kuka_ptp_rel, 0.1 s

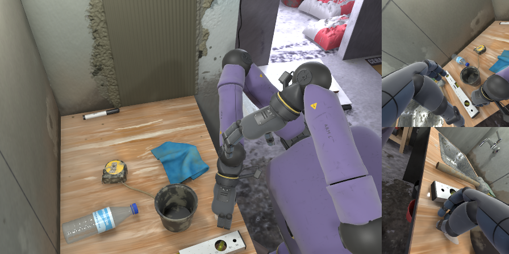R joints -19 144 54 132 106 -31 28, 437 -73 15, -1 -1 -100, 51 86 -1, 6, tips 17 26 106, 26 48 106, 7 48 106. L joints 166 -5 -75 61 104 -111 72, 409 -61 337, 0 0 -100, -100 0 0, 83, tips 17 11 104, 26 -92 107, 7 -92 107. Torso joints 144. Camera 668 429 933, -17 -69 -71, -97 24 0

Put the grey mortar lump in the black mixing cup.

R: PTP_REL {A1 0.04, A2 0.00, A3 0.00, A4 0.04, A5 -0.04, A6 0.01, A7 0.06}
R: GRIP(0.0)
